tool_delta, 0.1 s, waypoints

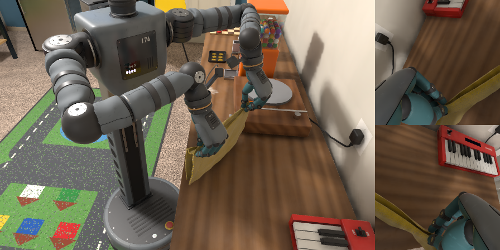R 54 527 527, -23 95 19, 74 30 -60, 1, tips 14 29 124, 21 45 124, 5 46 125, -12 47 122, -28 49 109. L 202 525 712, -24 95 20, -73 -31 61, 0, tips 17 -35 124, 22 -50 126, 4 -48 125, -12 -47 122, -28 -49 109. Camera 697, 0 65 76, 100 -1 0

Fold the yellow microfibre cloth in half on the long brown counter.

R499468508505503511499t508546476i497478487m500488493r500500500l500500500 L501509502497496511500t505455474i495528485m501513492r500500500l500499500
